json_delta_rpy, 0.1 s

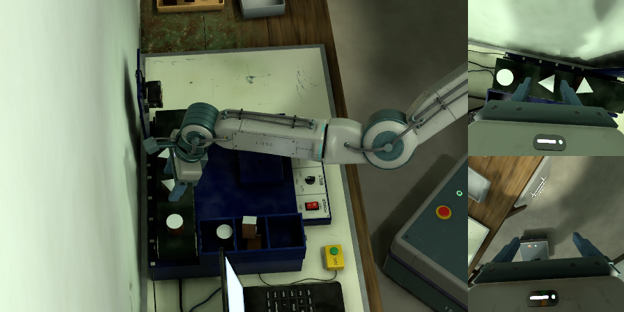R 724 -239 1084, 0 0 -100, 0 -100 0, 110. L 579 782 944, 21 27 -94, 79 -62 0, 60. Camera -93 1339 2386, 36 -41 -84, -75 -66 0

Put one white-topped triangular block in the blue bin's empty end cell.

{"left": {"position": {"x": 0.5, "y": 0.5, "z": -4.3}, "grip": 0.51}}
